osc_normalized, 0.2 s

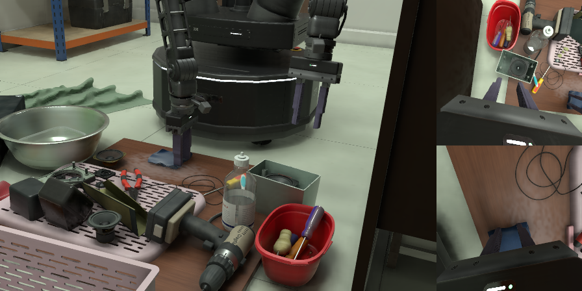R 446 14 33, 0 0 -100, 100 0 0, 40. L 518 378 234, 21 -2 -98, -7 -100 0, 40. Camera 1575 596 615, -85 -35 -39, -40 92 3

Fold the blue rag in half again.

[-0.004, -0.018, -0.003, 0.000, 0.000, 0.000, 0.28, 0.000, 0.000, 0.000, 0.000, 0.000, 0.000, 0.27]
